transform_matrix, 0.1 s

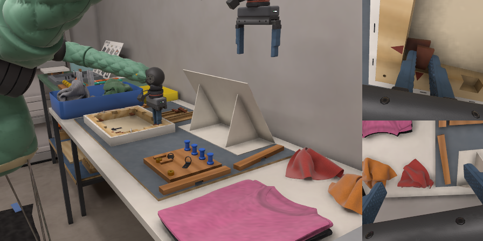R 703 -458 409, 0 0 -100, 0 100 0, 110. L 769 141 46, 0 -1 -100, 15 99 -1, 19. Base. Camera -107 -1094 530, 60 74 -30, 76 -64 -4
right matrix: -1.000 0.000 -0.002 0.703 0.000 1.000 0.002 -0.458 0.002 0.002 -1.000 0.409; gripper: 0.110
left matrix: -0.989 0.148 -0.002 0.769 0.148 0.989 -0.006 0.141 0.001 -0.007 -1.000 0.046; gripper: 0.019
base: 0.000 0.000 0.000

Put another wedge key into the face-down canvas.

right matrix: -1.000 0.000 -0.002 0.704 0.000 1.000 0.002 -0.458 0.002 0.002 -1.000 0.409
left matrix: -0.989 0.148 -0.002 0.770 0.148 0.989 -0.006 0.141 0.001 -0.006 -1.000 0.046; gripper: 0.034
